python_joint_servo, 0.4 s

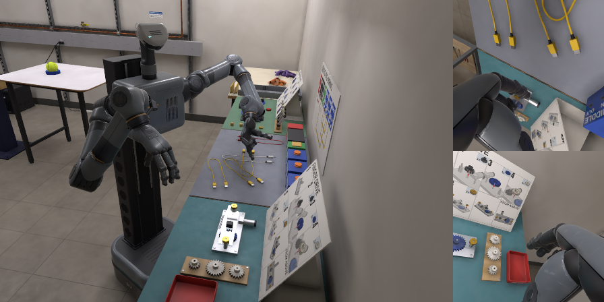R joints 29 47 13 128 51 -116 28, 505 -336 315, 0 0 -100, 100 0 0, 96, tips 17 -13 122, 29 106 123, 6 107 125, -18 107 121. L joints 39 106 -58 127 -50 18 12, 516 198 196, 93 -28 -24, 36 60 71, 71, tips 17 13 122, 29 -105 123, 6 -43 75, -13 -40 67. Torso joints 618. Base. Camera 1128 -827 789, -54 70 -46, 78 63 4
right.servo_j([0.500, 0.822, 0.218, 2.236, 0.891, -2.017, 0.488])
right.gripper.move(0.096)
right.move_thumb(0.017, -0.013, 0.122)
right.move_index(0.029, 0.106, 0.123)
right.move_middle(0.006, 0.107, 0.125)
right.move_ring(-0.018, 0.107, 0.121)
left.servo_j([0.675, 1.848, -1.007, 2.213, -0.872, 0.308, 0.207])
left.gripper.move(0.071)
left.move_thumb(0.017, 0.013, 0.122)
left.move_index(0.029, -0.105, 0.123)
left.move_middle(0.006, -0.043, 0.075)
left.move_ring(-0.013, -0.040, 0.067)
torso.move(0.618)
base.move(0.000, 0.000, 0.000)

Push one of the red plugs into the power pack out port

right.servo_j([0.498, 0.821, 0.218, 2.237, 0.890, -2.016, 0.487])
left.servo_j([0.756, 2.108, -1.152, 2.138, -1.158, 0.827, 0.104])
